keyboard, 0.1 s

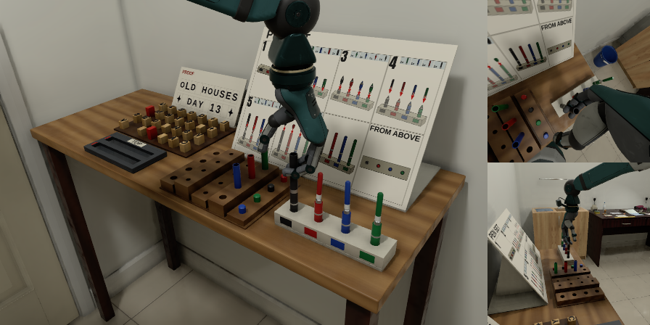R 35 325 599, -54 81 24, 74 59 -32, 40, tips 15 19 125, 24 75 125, 6 74 125. Camera 1257, -3 48 87, 100 7 0

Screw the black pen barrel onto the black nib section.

> s1 q4 x1
